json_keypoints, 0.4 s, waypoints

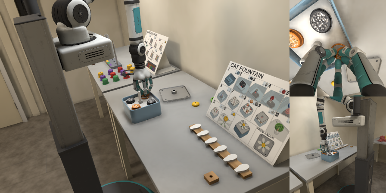R 369 126 103, 0 0 -100, 100 7 0, 18, tips 0 -17 147, 16 -4 146, 10 14 146, -9 14 146, -16 -5 147. Base. Camera -122 -983 686, 36 82 -45, 87 -46 -14
{"arm": {"points": [369.2, 126.1, 223.5, 350.2, 124.6, 103.5, 387.8, 127.1, 103.4], "thumb": [0.0, -17.2, 147.0], "index": [15.7, -4.0, 146.3], "middle": [10.1, 13.7, 146.1], "ring": [-8.7, 13.8, 146.3], "little": [-16.0, -5.0, 146.9]}, "base": [0.0, 0.0, 0.000]}

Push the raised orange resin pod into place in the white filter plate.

{"arm": {"points": [369.3, 126.3, 239.4, 332.7, 123.6, 119.5, 405.4, 128.4, 119.3], "thumb": [0.0, -35.3, 146.9], "index": [33.3, -11.0, 146.8], "middle": [20.9, 28.9, 146.6], "ring": [-21.1, 28.6, 146.7], "little": [-33.6, -11.3, 146.8]}, "base": [0.0, 0.1, 0.000]}
